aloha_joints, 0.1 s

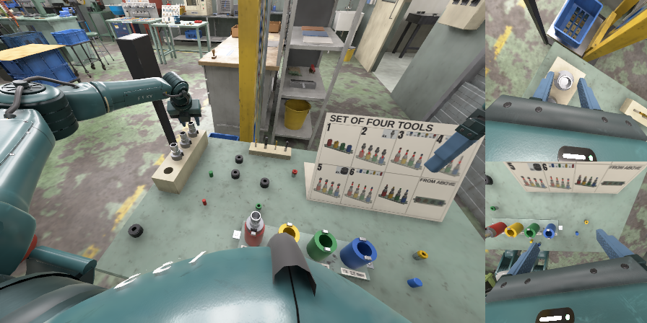R joints 113 68 -90 110 -74 108 -151, 389 -325 1100, 0 0 -100, 26 -97 0, 110. L joints 91 41 -103 65 -103 61 -131, 660 353 917, 41 15 -90, 33 -94 -1, 46. Torso joints 385. Base. Head 12 46. Camera 108 17 1314, 68 14 -72, 21 -98 0
[1.589, 0.720, -1.805, 1.131, -1.806, 1.062, -2.289, 0.42, 1.976, 1.193, -1.565, 1.919, -1.289, 1.877, -2.630, 1.00, 0.385, 0.000, 0.000, 0.000, 0.208, 0.801]

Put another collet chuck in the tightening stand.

[1.580, 0.710, -1.846, 1.121, -1.797, 1.019, -2.276, 0.42, 1.977, 1.192, -1.564, 1.918, -1.288, 1.878, -2.629, 1.00, 0.385, 0.000, 0.000, 0.000, 0.206, 0.800]
